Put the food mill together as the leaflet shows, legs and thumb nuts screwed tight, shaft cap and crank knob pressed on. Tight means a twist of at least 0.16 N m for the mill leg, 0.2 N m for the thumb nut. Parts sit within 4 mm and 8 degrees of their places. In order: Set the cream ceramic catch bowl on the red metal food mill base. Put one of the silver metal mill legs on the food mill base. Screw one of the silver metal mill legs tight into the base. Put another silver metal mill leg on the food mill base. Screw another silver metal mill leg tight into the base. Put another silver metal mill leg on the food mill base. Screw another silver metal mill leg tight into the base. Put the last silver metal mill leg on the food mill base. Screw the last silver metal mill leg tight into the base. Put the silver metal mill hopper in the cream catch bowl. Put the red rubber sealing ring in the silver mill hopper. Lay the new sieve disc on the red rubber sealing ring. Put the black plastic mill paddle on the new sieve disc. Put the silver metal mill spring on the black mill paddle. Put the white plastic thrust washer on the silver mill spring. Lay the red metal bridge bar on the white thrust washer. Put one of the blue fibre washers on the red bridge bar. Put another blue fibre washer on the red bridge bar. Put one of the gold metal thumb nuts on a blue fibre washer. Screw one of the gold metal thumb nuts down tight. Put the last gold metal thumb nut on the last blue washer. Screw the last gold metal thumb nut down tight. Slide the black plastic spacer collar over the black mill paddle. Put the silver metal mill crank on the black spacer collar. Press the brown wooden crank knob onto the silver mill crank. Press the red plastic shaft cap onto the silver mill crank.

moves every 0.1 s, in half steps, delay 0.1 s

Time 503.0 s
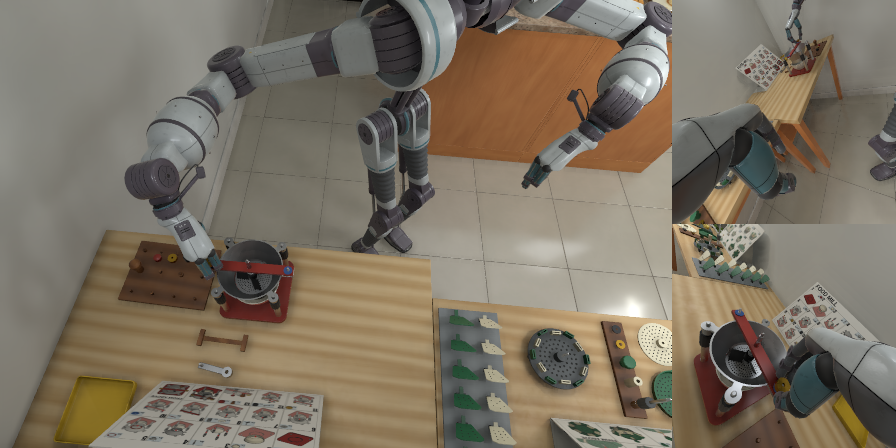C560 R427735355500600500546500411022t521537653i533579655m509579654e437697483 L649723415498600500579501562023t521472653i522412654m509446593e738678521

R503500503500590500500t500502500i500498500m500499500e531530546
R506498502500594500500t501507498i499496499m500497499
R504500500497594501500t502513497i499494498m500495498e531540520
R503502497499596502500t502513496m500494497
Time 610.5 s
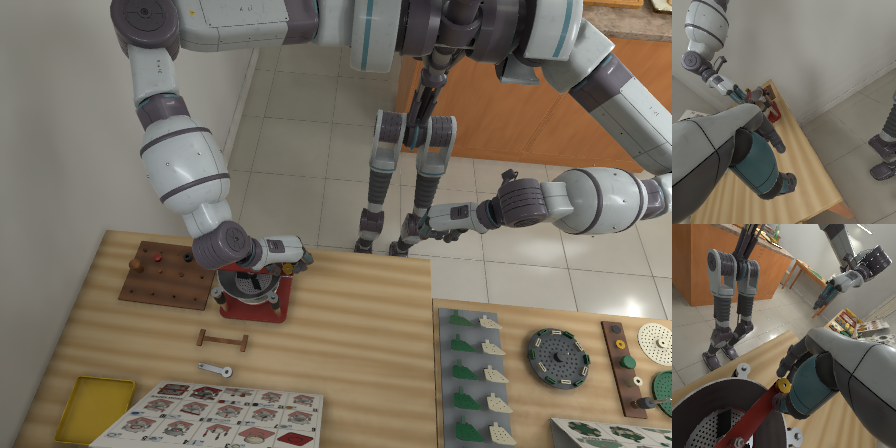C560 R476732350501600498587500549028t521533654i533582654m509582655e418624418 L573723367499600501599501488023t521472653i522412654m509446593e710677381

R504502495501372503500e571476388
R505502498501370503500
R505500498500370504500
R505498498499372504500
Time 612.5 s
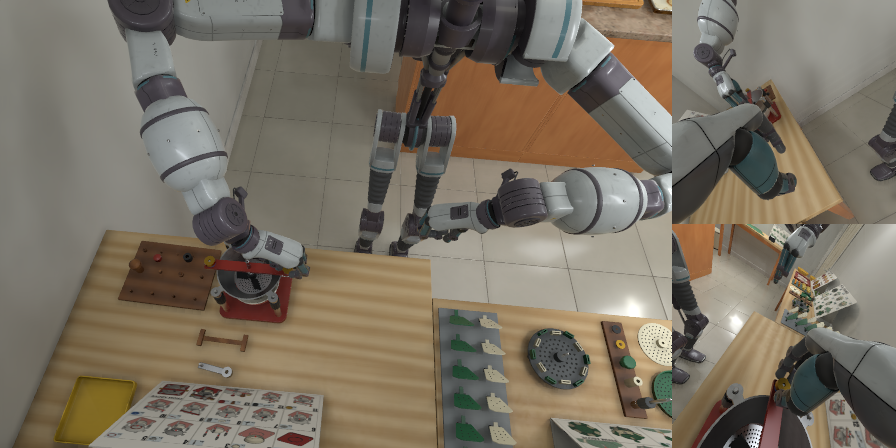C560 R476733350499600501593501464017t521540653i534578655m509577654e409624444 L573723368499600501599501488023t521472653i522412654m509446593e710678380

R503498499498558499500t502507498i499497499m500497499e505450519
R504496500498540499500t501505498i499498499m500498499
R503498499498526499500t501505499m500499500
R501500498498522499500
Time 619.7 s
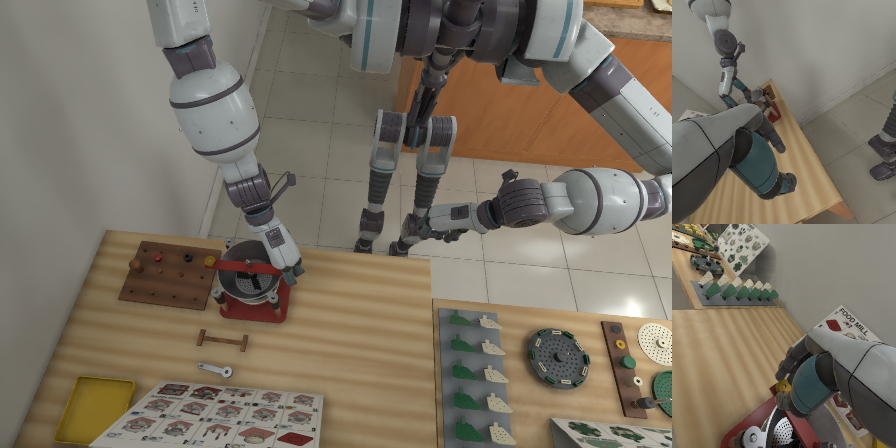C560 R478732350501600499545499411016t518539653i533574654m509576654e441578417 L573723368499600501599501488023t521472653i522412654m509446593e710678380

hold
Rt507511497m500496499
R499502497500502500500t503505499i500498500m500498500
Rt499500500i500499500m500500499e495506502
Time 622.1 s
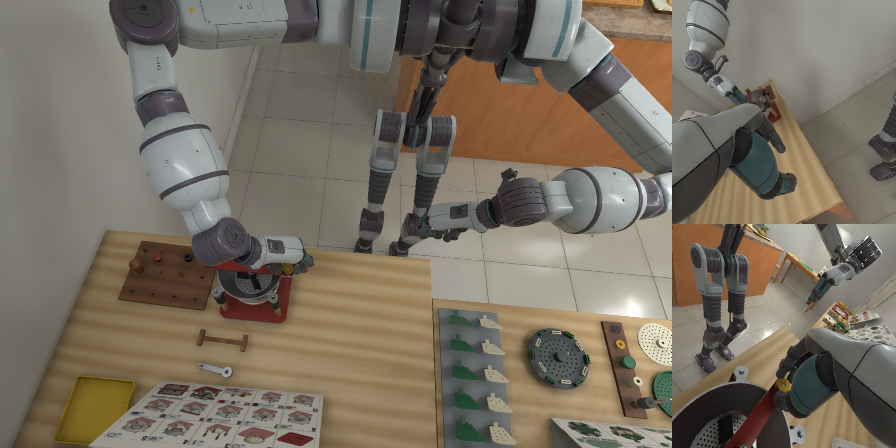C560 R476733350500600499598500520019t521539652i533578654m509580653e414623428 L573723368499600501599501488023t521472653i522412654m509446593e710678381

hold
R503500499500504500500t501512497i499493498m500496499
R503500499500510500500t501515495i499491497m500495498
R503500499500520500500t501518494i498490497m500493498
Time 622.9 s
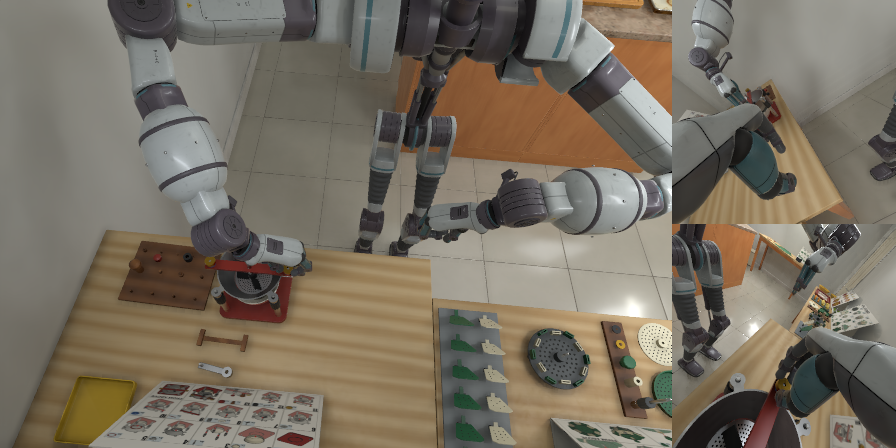C560 R476733350500600500600500490014t518541652i534575654m508578653e411624436 L573723368499600501599501488023t521472653i522412654m509446593e710678381

R503498497498560499500
R503498497498562499500
R501498496498562499500t510525491
R502500494500560500500e508442514
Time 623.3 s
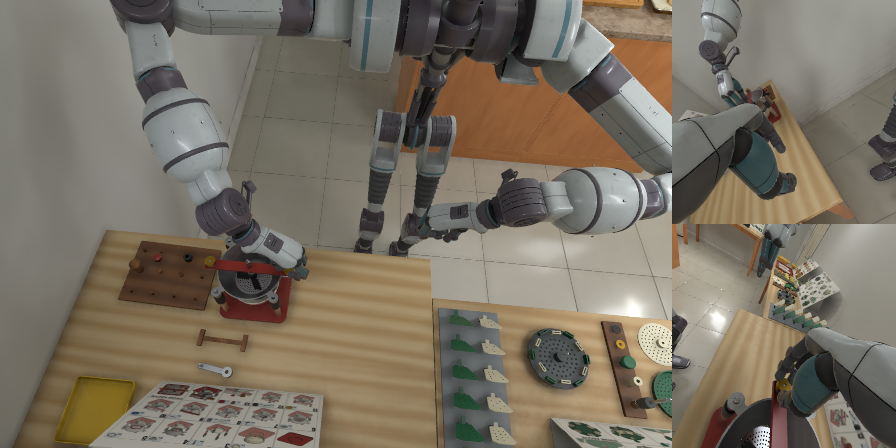C560 R477733350500600500587500451013t515542651i535573653m508578653e409621445 L573723368499600501599501488023t521472653i522412654m509446593e710678381

R502500494499560502500
R502500494499550502500t513525491e540396464
R502500494497540501500
R500502494498532499500
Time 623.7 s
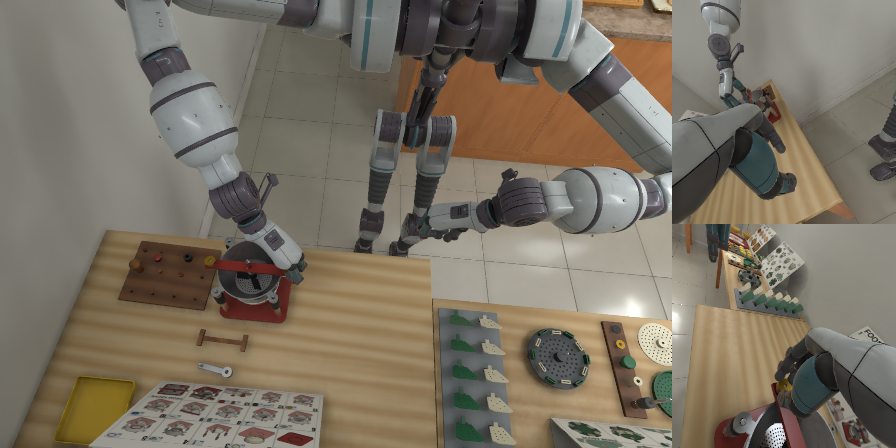C560 R477733350500600500566500425013t515541652i534572653m508578653e415604440 L573723368499600501599501488023t521472653i522412654m509446593e710678381

R500500494500530500500t515526491i497492497
R498500493500522500500
hold
R501500498500500500500
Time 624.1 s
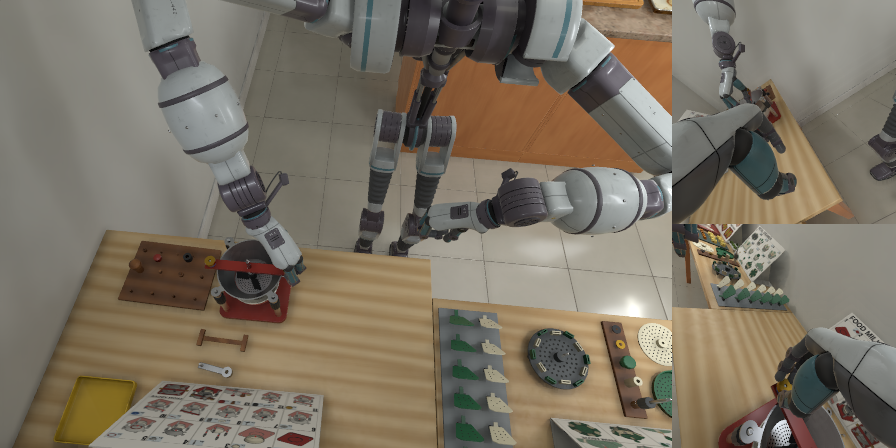C560 R478733350501600500556500417013t515541652i534572653m508578653e426589430 L573723368499600501599501488023t521472653i522412654m509446593e710678380

Rt516527491
hold
hold
hold
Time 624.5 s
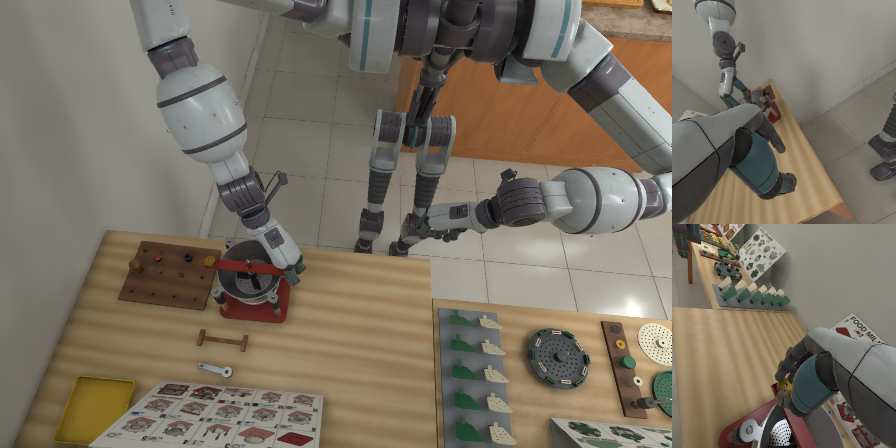C560 R478733350501600500557500418013t517541652i534573653m508579653e424591431 L573723368499600501599501488023t521472653i522412654m509446593e710678381

R503500499500500500500t516527490m500488495
hold
hold
hold
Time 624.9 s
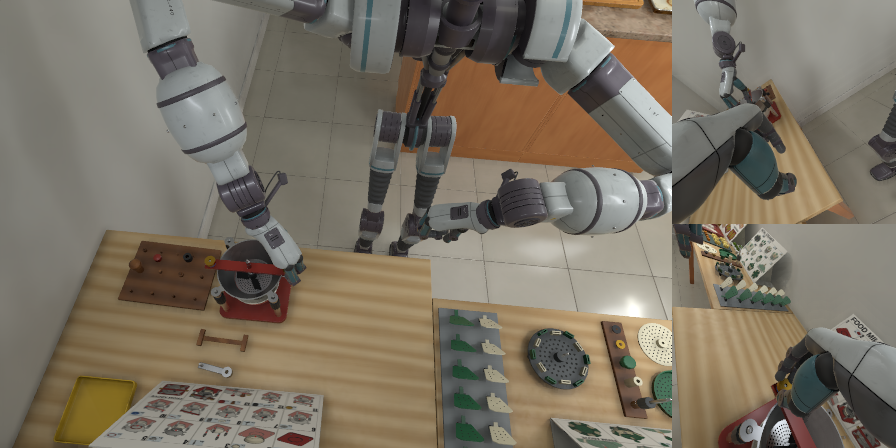C560 R478733350501600500558499419014t517541652i534573653m509579653e424592432 L573723368499600501599501488023t521472653i522412654m509446593e710678381

R503500499500500500500t517527489i497490496
hold
hold
hold
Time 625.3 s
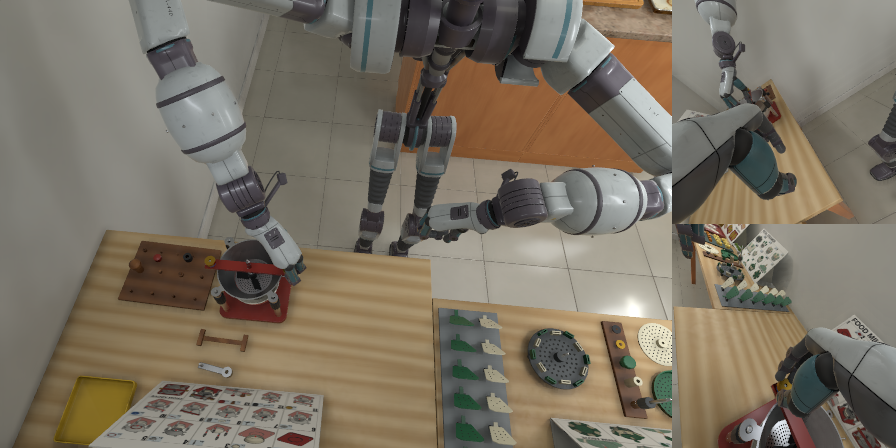C560 R477733350501600500559499419014t518542652i534573653m509579653e422593433 L573723368499600501599501488023t521472653i522412654m509446593e710678381

hold
Rt510515496i498494498m499493498
Rt501501500i500499500m500499500
Rt500499500i500501500m500501500
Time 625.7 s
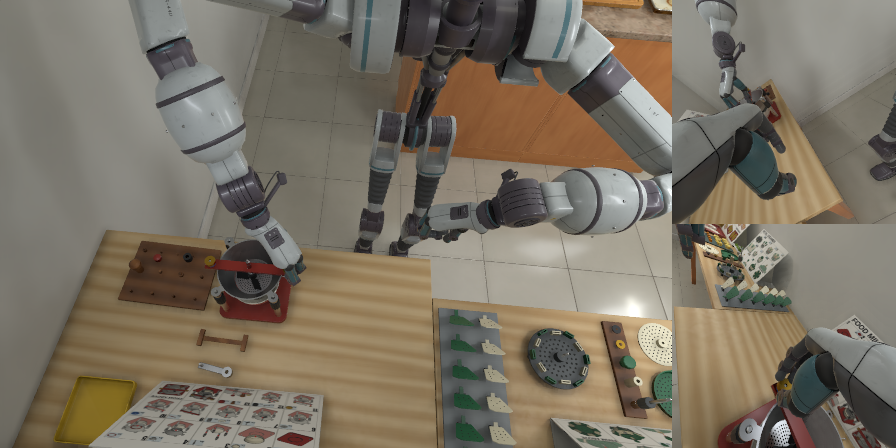C560 R478733350501600500559499419015t517540652i534573654m508579653e422593433 L573723368499600501599501488023t521472653i522412654m509446593e710678381

hold
Rt501500500i500502500m500501500
Ri500502500m500501500
Rt502497500i500505500m500505500
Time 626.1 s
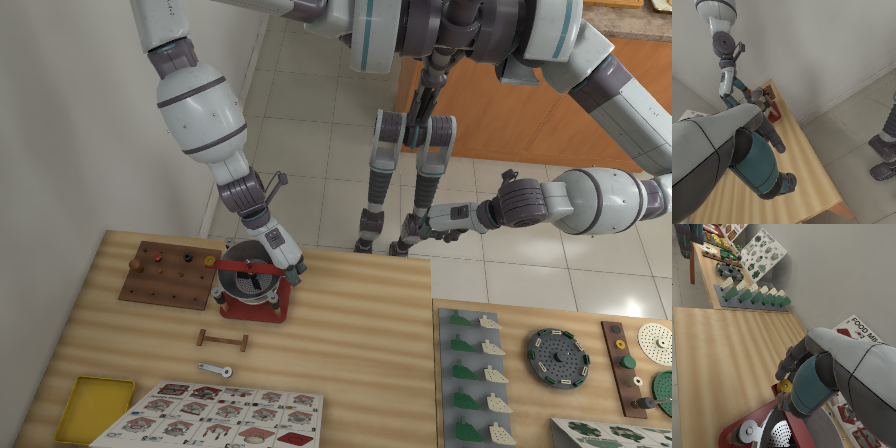C560 R478733350501600500558499419019t517538652i534575654m508581653e423592432 L573723368499600501599501488023t521472653i522412654m509446593e710678381

Rt502497499i500505500
Rm500502500
Rt501498500i500502500
R497488501500502500500t502498501i500502501
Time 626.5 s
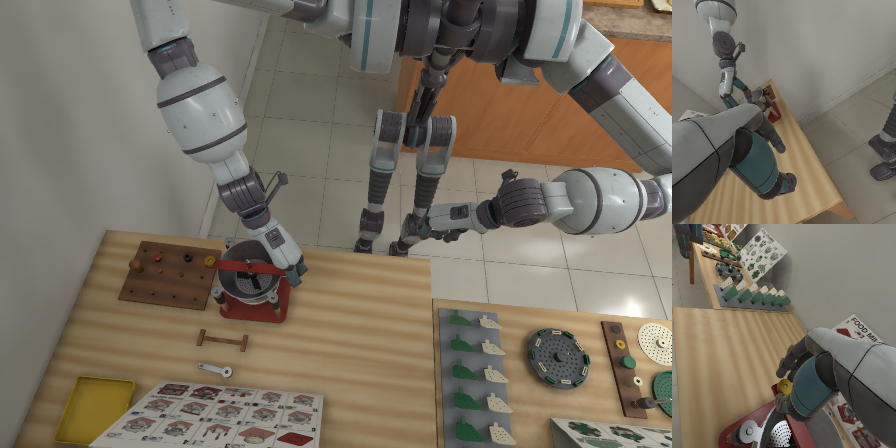C560 R478733350501600500558499419026t519535652i534580654m508584653e423592432 L573723368499600501599501488023t521472653i522412654m509446593e710678381

R494462500500504500500i500502501m501499501
R479440509500508500500t502498501i500503501m501500501
R453436527500514500500
R429444545500522500500
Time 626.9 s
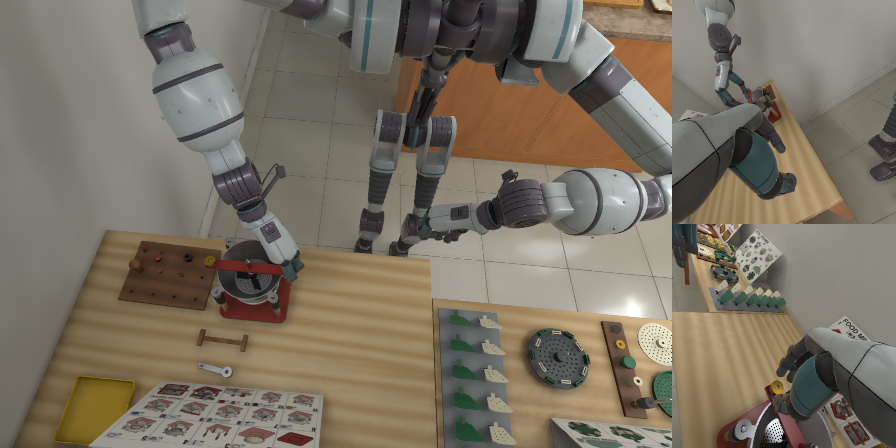C560 R474723352501600500554499416030t521533653i534583655m509584654e422587443 L573723367499600501599502488023t521472653i522412654m509446593e710678381

R411458553498526499500
R400470553498528499500
R396486552500528500500e498488594
R392500551499528502500
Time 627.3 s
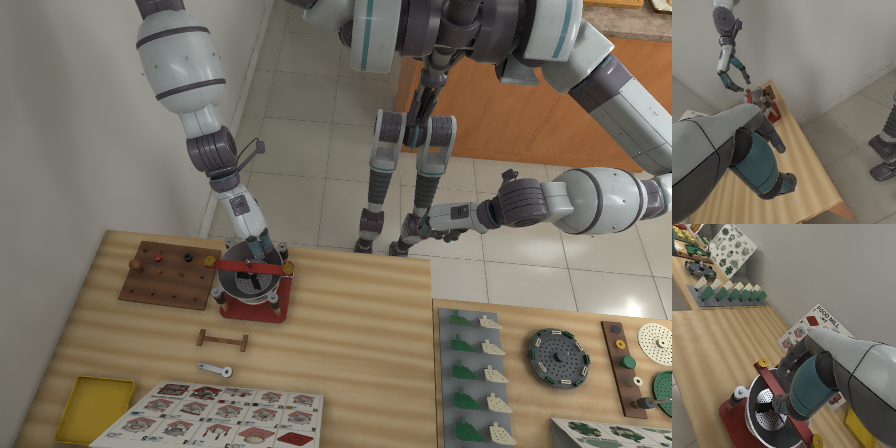C560 R455717363502600498537497407031t521532653i534583655m509584654e420585466 L573723368499600501599502488023t521472653i522412654m509446593e710678381

R394514547499528502500
R395526543499528502500
R395540539499528502500
R397554533499528502500
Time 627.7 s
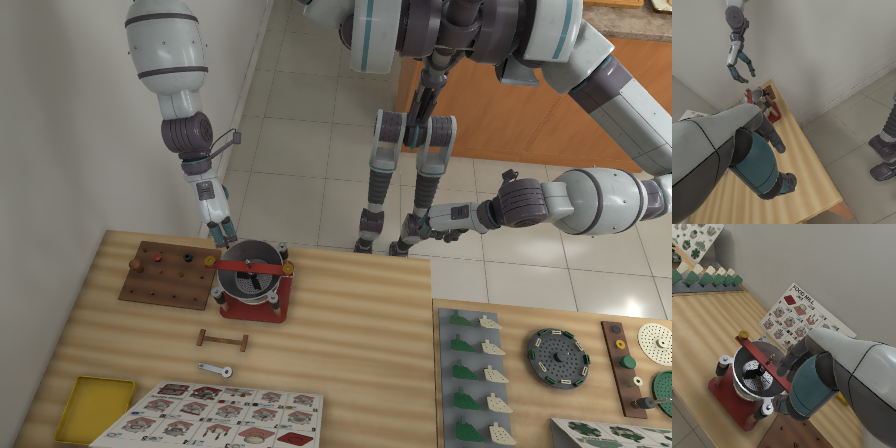C560 R435721371502600496519496402031t521532653i534583655m509584654e419587477 L573723368499600501599502488023t521472653i522412654m509446593e710678381

R402566526499528502500
R408572522499528502500
R413578515499528504500e489518444
R417582511497528503500e486526437
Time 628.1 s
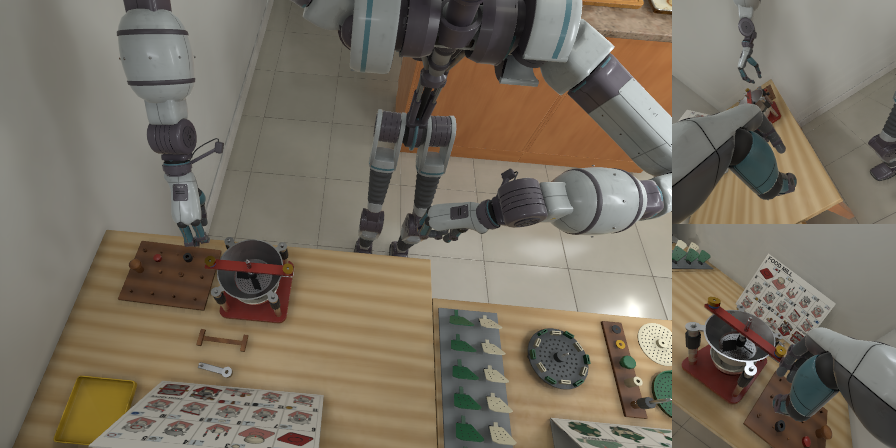C560 R417735376501600495500495400031t521532653i534583655m509584654e416592473 L573723368499600501599501488023t521472653i522412654m509446593e710678380

R419586509499528504500e485534434
R427582506499526504500e485542440
R437574503499522504500e485544449
R451556500497516503500e489534461
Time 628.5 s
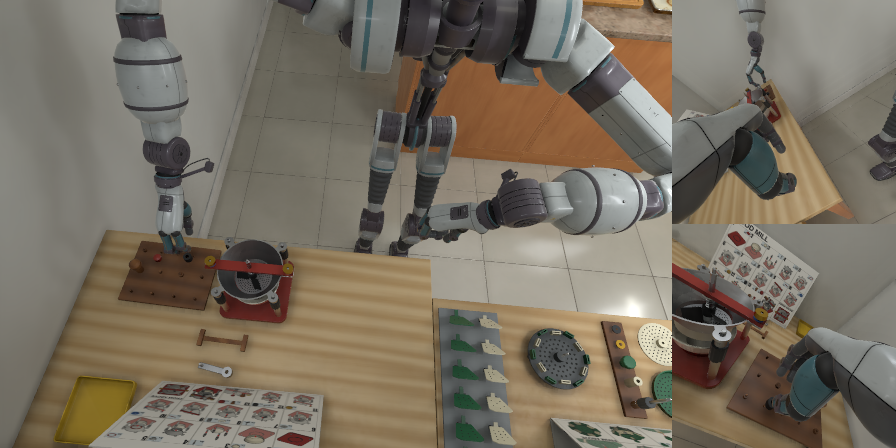C560 R402751377500600494483494402031t521532653i534583655m509584654e412601463 L573724368499600501599501488023t521472653i522412654m509446593e710678380

R466538500499512502500e492528471
R480524501499508502500
hold
hold
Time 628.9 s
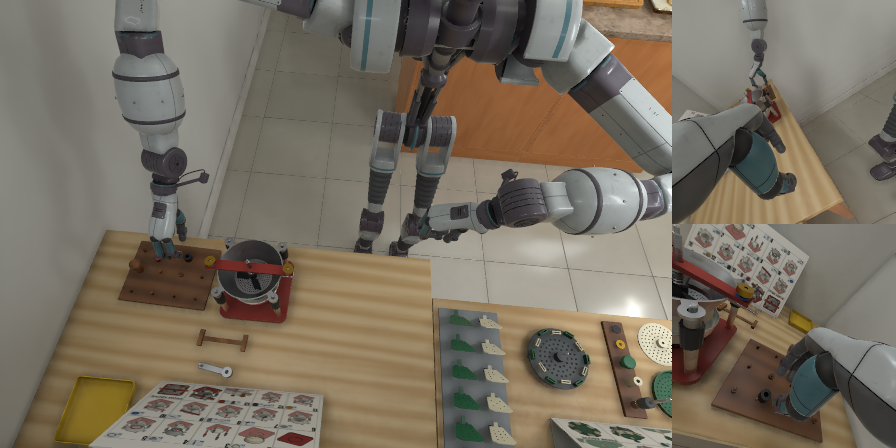C560 R397757377499600493477493403031t521532653i534583655m509584654e411605460 L573723368499600501599501488023t521472653i522412654m509446593e710678381

hold
hold
R508524497
R514548492500498500500
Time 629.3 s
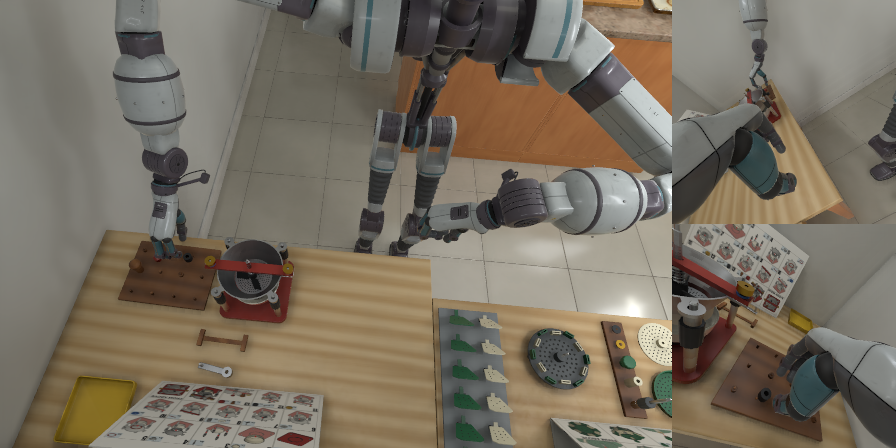C560 R398757376498600493477493403031t521532653i534583655m509584654e411606459 L573723368499600501599501488023t521472653i522412654m509446593e710678381

R511566494
R505560493
R501546496
R501530498
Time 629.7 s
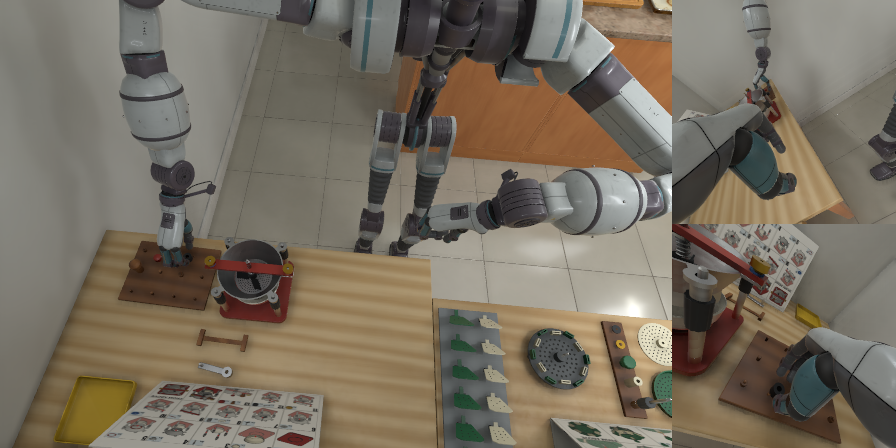C560 R399770375499600494477494403031t521532653i534583655m509584654e408616456 L573723367499600501599501488023t521472653i522412654m509446593e710678381

R501514498
hold
hold
hold
hold
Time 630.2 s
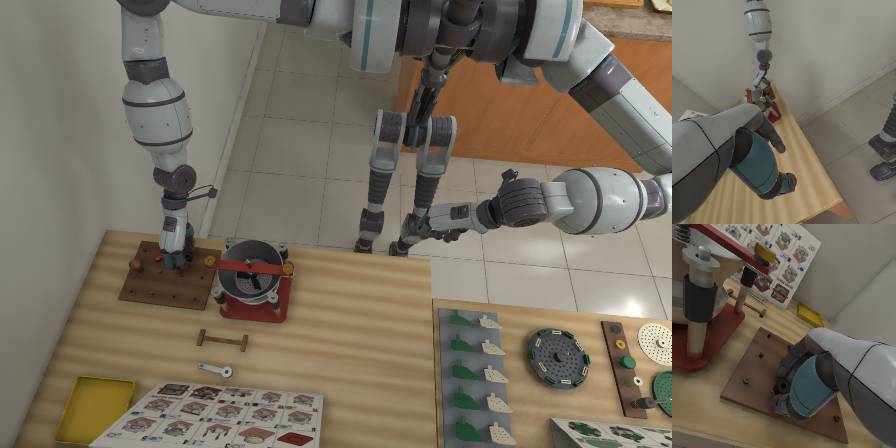C560 R399771375498600493478493403031t521532653i534583655m509584654e408618456 L573723368499600501599501488023t521472653i522412654m509446593e710678381

R500502500
R500506500
R500510500
R500510500
hold
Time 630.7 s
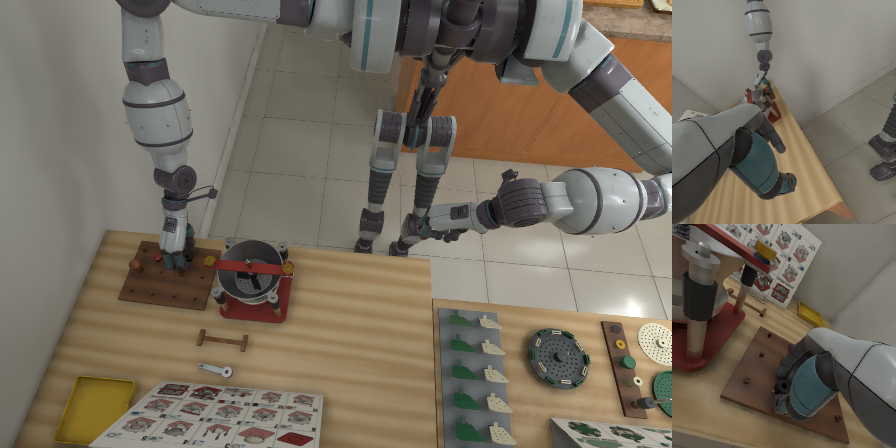C560 R399772375498600493478493403031t521532653i534583655m509584654e407619456 L573723368499600501599501488023t521472653i522412654m509446593e710678381

R499506502
hold
Rt501499501
hold
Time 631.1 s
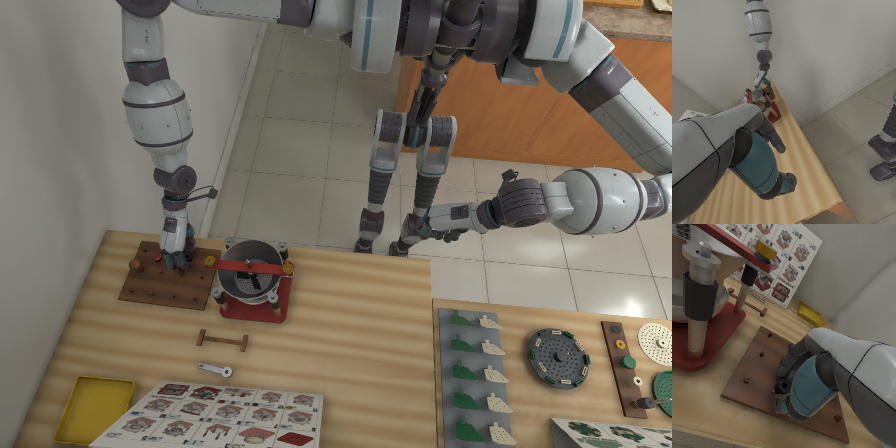C560 R399772375499600494478494403030t521533653i534583655m509584654e408619456 L573723368499600501599501488023t521472653i522412654m509446593e710678381

hold
R500504500t501503500i500496500m500497500
Rt500505500i500495500m500495500
R500502500497500501500i500494500
Rt500506500i500494500m500495500
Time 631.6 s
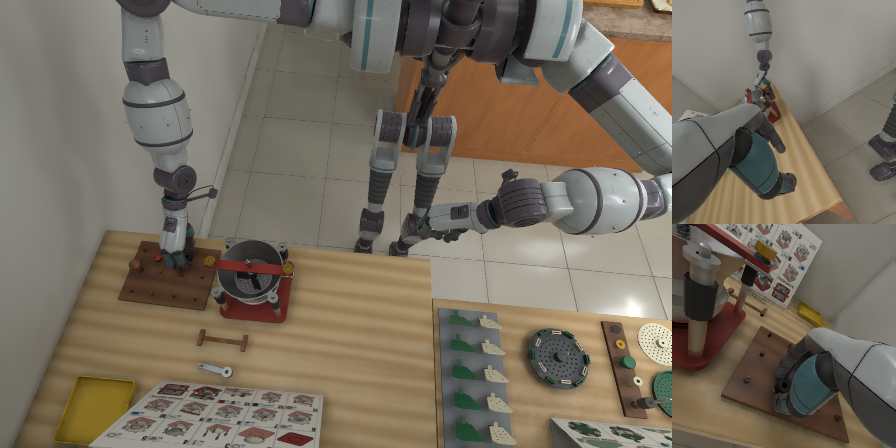C560 R399772375498600494478494403023t521536654i534579655m509579654e408618456 L573723368499600501599501488023t521472653i522412654m509446593e710678381

R498502499t500505500i500494500m500495500
Rt500505500i500494500m500495500
Rt500501500i500499500m500495500
R500502500t501506498i499497499m499499499
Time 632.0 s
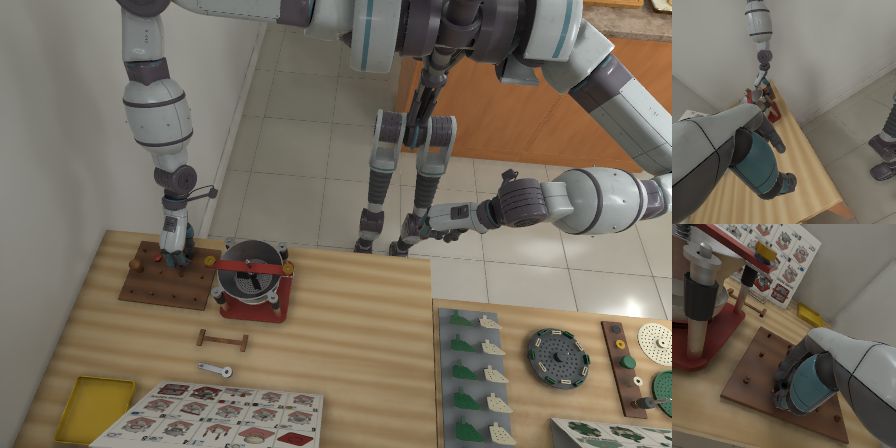C560 R399772375498600493478493403016t521538654i534574655m510575655e407619456 L573723368499600501599501488023t521472653i522412654m509446593e710678381

Rt501510497i499496498m499498498
Rt501515496i499494498m499496498
R500500500t501513497m500495498
Ri499493498
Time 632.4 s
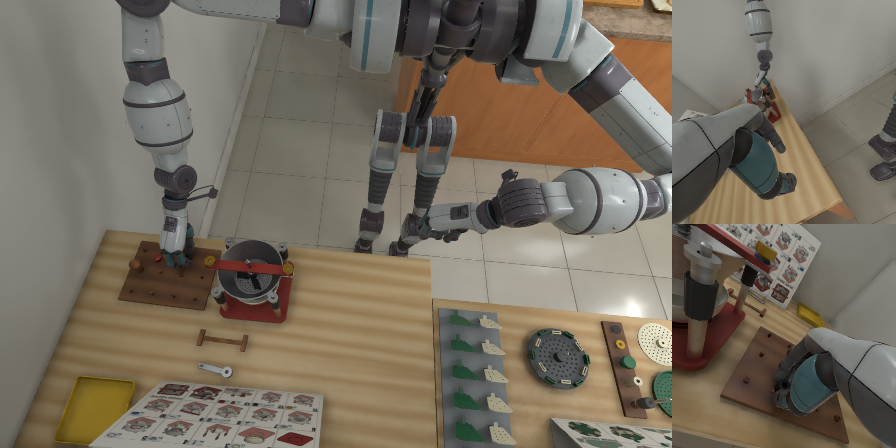C560 R399772375498600493478493403014t521540653i534574655m509576654e407619456 L573723368499600501599501488023t521472653i522412654m509446593e710678381

hold
R500502500
hold
hold
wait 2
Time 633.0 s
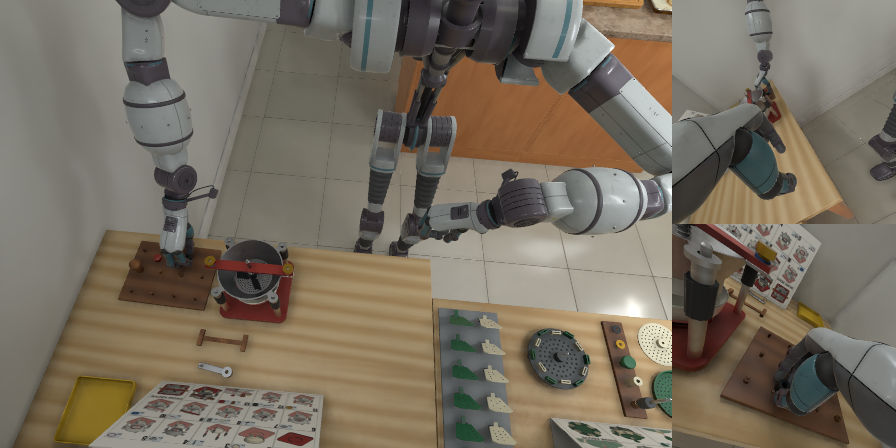C560 R399772375498600493478493403014t521540653i534574655m509576654e407619456 L573723368499600501599501488023t521472653i522412654m509446593e710678381

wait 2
R500490500
R500474500
R501448498
R504426500500498500500
R516406498500492500500
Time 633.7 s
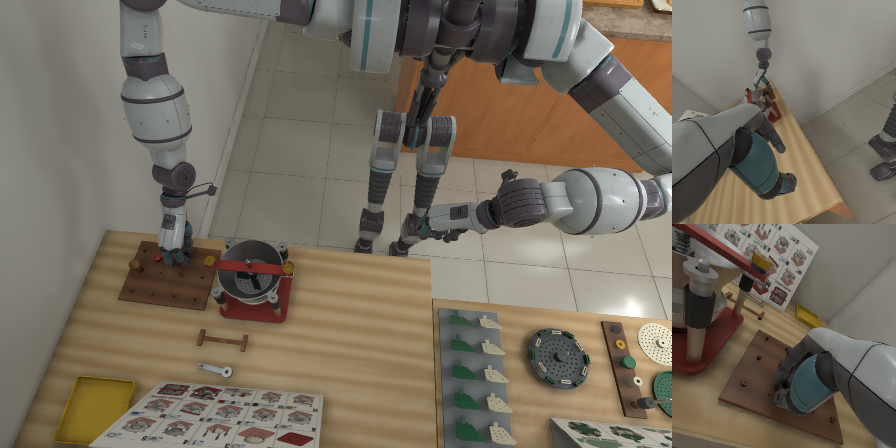C560 R399765375498600493478492403014t521540653i534574655m509576654e410610456 L573723367499600501599501488023t521472653i522412654m509446593e710678381

R528396494502486501500
R541394488503484499500
R549396485503484499500
R559404480501484498500
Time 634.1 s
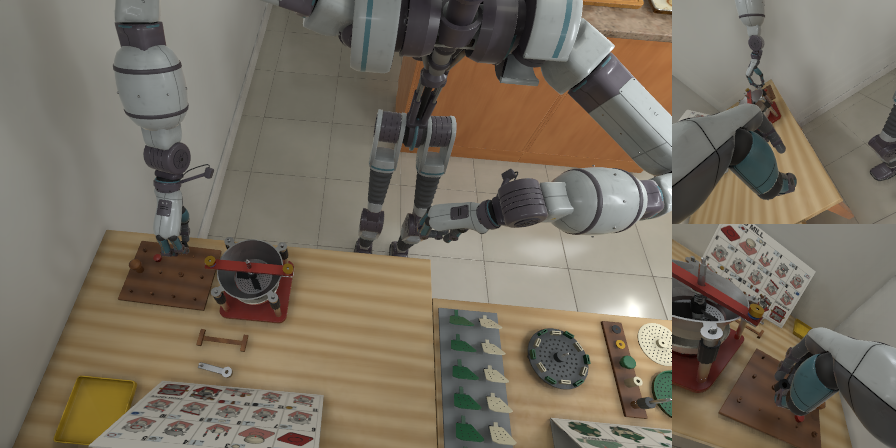C560 R405745374499600493486493401014t521540653i534574655m509576654e416593461 L573723368499600501599501488023t521472653i522412654m509446593e710678381

R566410474501484498500
R576418470501484498500
R582424465501482498500
R589434459501482498500
